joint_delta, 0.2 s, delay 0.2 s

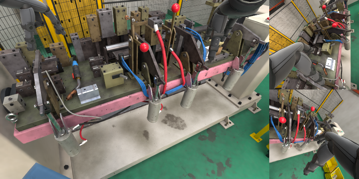R joints 107 20 -81 92 -110 92 -110, 539 -48 358, 0 0 -100, 100 0 0, 96, tips 17 -13 122, 29 106 123, 6 107 125, -18 107 121. L joints 51 75 -10 116 79 -99 28, 413 433 360, 0 0 -100, -100 0 0, 96, tips 17 13 122, 29 -106 123, 6 -107 125, -13 -40 68. Torso joints 520. Camera 101 30 553, 68 24 -70, 34 -94 0

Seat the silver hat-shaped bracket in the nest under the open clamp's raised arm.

R499500500500500500500500 L503513430503446557593500t500500500r500500499
